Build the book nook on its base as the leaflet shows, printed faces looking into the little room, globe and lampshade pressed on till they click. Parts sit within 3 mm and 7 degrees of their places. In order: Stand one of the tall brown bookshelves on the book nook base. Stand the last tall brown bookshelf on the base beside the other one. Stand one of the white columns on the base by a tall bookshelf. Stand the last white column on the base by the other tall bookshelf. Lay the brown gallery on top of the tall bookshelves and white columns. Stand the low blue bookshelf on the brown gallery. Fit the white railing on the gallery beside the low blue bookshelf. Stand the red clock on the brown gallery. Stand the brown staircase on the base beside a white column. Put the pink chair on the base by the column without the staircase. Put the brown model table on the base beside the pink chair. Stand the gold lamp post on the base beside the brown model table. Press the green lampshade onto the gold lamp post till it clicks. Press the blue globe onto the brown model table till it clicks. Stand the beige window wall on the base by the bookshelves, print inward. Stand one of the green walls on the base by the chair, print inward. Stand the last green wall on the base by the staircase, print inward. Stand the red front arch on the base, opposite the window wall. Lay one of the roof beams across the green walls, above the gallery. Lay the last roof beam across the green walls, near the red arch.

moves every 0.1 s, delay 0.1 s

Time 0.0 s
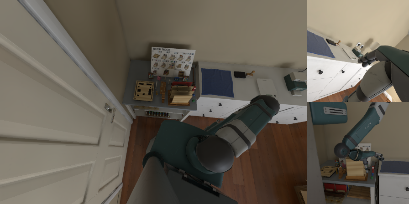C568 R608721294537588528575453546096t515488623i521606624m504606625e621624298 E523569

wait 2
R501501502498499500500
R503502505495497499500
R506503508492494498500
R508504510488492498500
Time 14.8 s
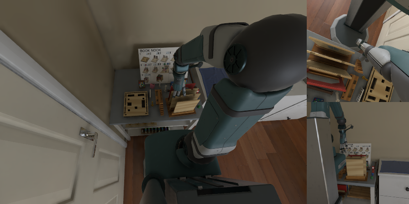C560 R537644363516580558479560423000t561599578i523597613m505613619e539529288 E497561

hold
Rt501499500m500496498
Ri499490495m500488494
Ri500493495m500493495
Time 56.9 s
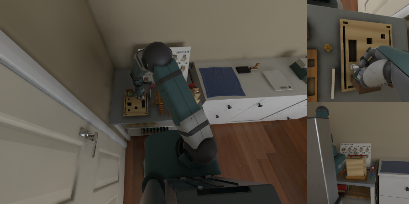C560 R481698384537579548448561440000t520563614i523573600m504576605e503569333 E497561

hold
hold
hold
R501502500
R502504500
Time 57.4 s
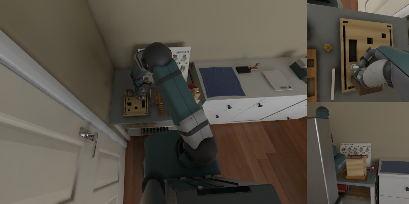C560 R481699384537579548448561440000t520563614i523573600m504576605e502569333 E497561

R503504500
R504503500
R503502500
hold
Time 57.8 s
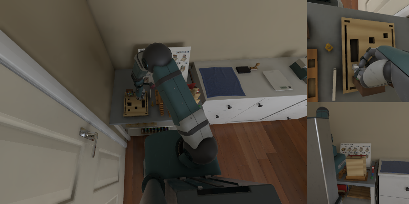C560 R483700384537579549448561440000t520563614i523573600m504576605e503570334 E497561

Rt500499499
Rt499498500
Rt498490506m500500501
Rt499490506m500501500
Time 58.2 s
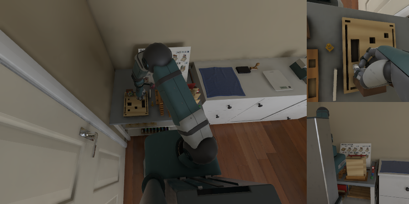C560 R483700384537579548448561440000t520562614i523573600m504575604e503570334 E497561

Rt499489506
Rt499489505m500500499
Rt498489504
Rt498490503m500499500
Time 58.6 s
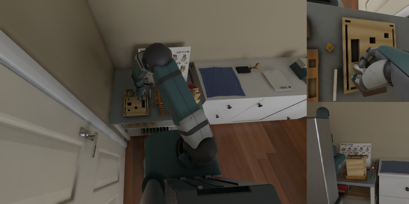C560 R483700384537579548448561440010t519550621i523573600m504576604e503570334 E497561

Rt498492502
Rt498494501
Rt499497501
hold
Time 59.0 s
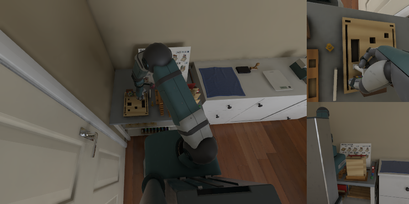C560 R483700384537579548448561440020t516539624i523573600m504575604e503570334 E497561

hold
R495499496500499500500t500499500
R492498492500498500500
R494493493
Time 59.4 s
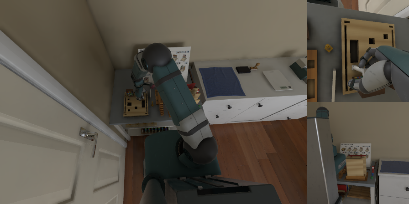C560 R481700383537579549449561440022t516537624i523573600m504575604e502570333 E497561

R498488497
R500482500
R501476501
R508469504500503500500
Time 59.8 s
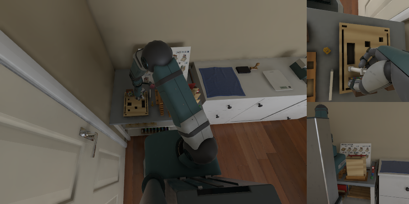C560 R480694382536579549449561439022t516537624i523573600m504575604e502566331 E497561

R519467509500508500500t499499500
R537475516499516500500
R552485523498522500500
R559493527498525500500
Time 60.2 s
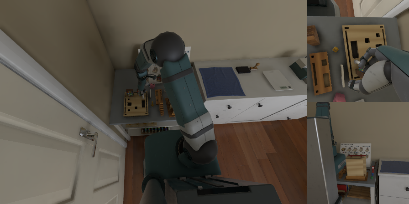C560 R493682387544579542439561449023t515536624i523573600m504575604e510558329 E497561

R560499527499526500500
R558504526499526500500
R554510524499524500500
R540519518499517500500
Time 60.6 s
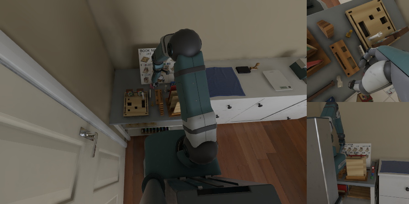C560 R519682398557580520424560474023t515536624i523573600m504575604e523560336 E497561

R524523511499510500500
R510515505500504500500
hold
hold
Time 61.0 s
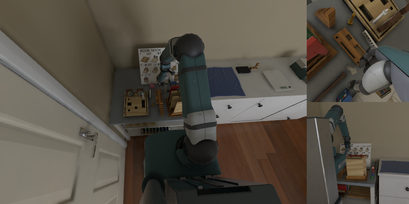C560 R528689402559580511422560484023t515536624i523573600m504575604e529568342 E497561

hold
hold
R500500500
hold
R501506500
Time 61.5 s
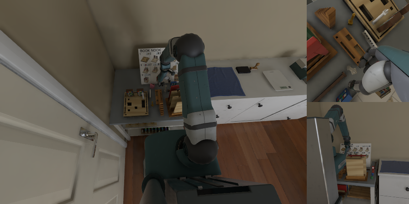C560 R528689402559580512422560484023t515536624i523573600m504575604e529568342 E497561

R502517500500498500500
R502525501500497500500
R501528500
R502524500
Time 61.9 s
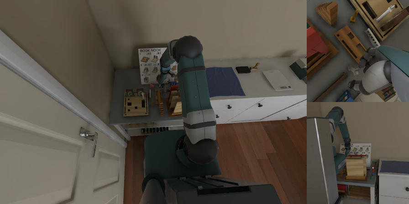C560 R529696402559580513422560482023t515536624i523573600m504575604e529572344 E497561

R503517500
R504510500501501500500
R505505500
R504501500500501500500
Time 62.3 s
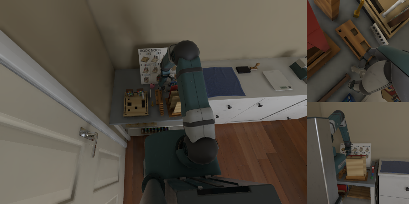C560 R530704402559580513422560483023t515536624i523573600m504575604e529577347 E497561

R502500500
hold
hold
Rt501508498
Rt502511496
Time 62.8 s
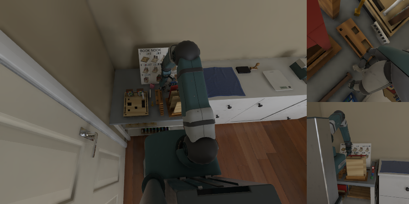C560 R531704402559580513422560483023t515536624i523573600m504575604e530577347 E497561

Rt502511496
Rt502511495
Rt502510495
Rt502510495
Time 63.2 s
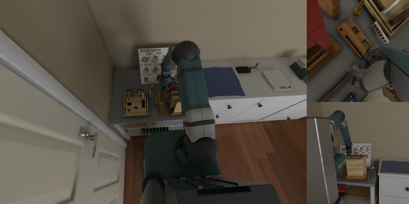C560 R531704402559580513422560483011t517547620i523573600m504575604e530577347 E497561

Rt502508496
Rt501507497
Rt501506497
Rt501505498
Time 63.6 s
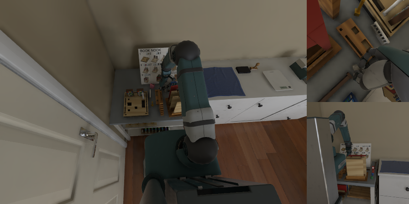C560 R531704402559580513422560483001t519558615i523573600m504575604e530577347 E497561

Rt501506497
Rt501506497
R500499500
R500496500t500504498
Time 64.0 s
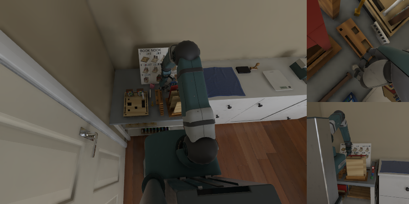C560 R531704402559580513422560483000t521563613i523573600m504575604e530577347 E497561

R500492500t499502499
R500489500t498500500
R500488500
hold
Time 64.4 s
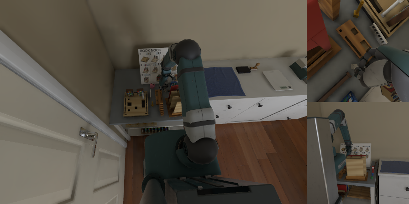C560 R531701402559580513422560483000t521564613i523573600m504576605e530575346 E497561

R500497500t500498500
hold
Rt500497501
R500499500
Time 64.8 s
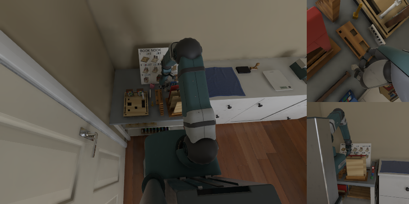C560 R531699402559580513422560483000t520562613i523573600m504575605e530574345 E497561

R500490500t499501500
R499479500t500502499
R496467499500499500500t500503499
R491459497500498500500
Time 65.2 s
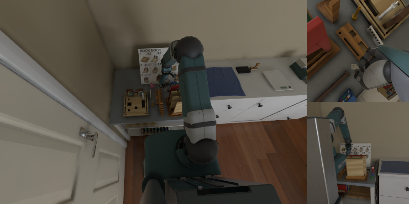C560 R531695402559580513422560483000t520561614i523573600m504575604e530571344 E497561

R483457495500496500500t501503498
R474459492501495500500t501503498
R465468490501493500500t501503498
R458479487501491500500t500503499
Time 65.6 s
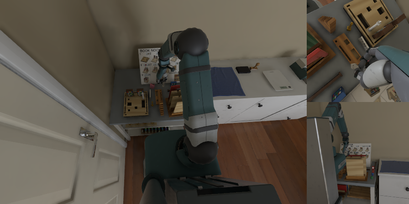C560 R523676400558580517423560480000t520562613i523573600m504575605e528559335 E497561

R454490487501490500500t499503499
R452497486501490501500
R451500486502490501500
R450500486502490501500t499498500
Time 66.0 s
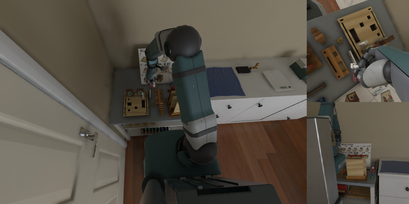C560 R503671394554580527426560470000t520564613i523573600m504576605e519555329 E497561

R451500485502490501500t499496500
R451500485502490501500
R451501486502490501500
R451503486501490501500t500501500
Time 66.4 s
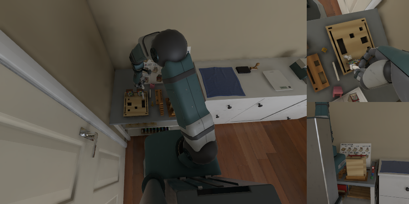C560 R481671388548580537431560460000t520560614i523573600m504575604e509555325 E497561

R453510486501491501500t501503499
R457519487502492501500
R465529490502493501500t501504499
R474536492501495501500t500504499
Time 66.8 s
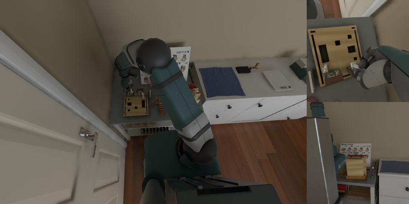C560 R461675383541579545436560452000t520561613i523573600m504575604e499560323 E497561

R485537495
R493532497t499503499
R498524499501499501500t499501499
R499518500t498500500
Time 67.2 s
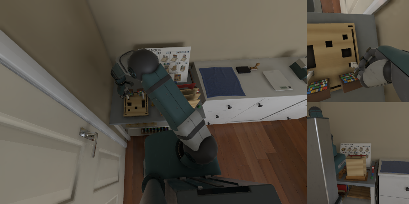C560 R453690381539579547438560450000t520563613i523573600m504576605e491570325 E497561

R500510499
R500503500
hold
hold
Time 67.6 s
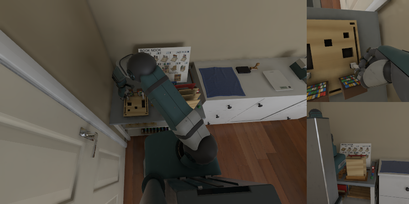C560 R453695381538579548438560450000t519562614i523573600m504576605e490573326 E497561

R500501501
R500502502
R501503503500499500500
R501504503
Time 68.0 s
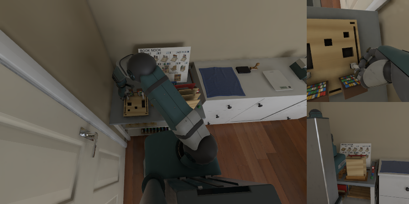C560 R453696381538579548438560450000t519562614i523573600m504576605e490574327 E497561

R500504501
R500504500
R500504500
R500504500
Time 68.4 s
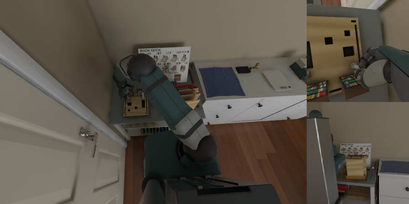C560 R453698382537579548438560449000t519562614i523573600m504576605e490575328 E497561

hold
hold
hold
R500502500
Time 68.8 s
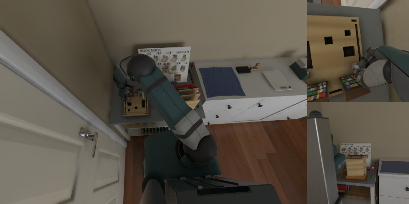C560 R453699382537579548438560450000t519562614i523573600m504576605e490576328 E497561

R500504501
R501505501
R501504501
hold
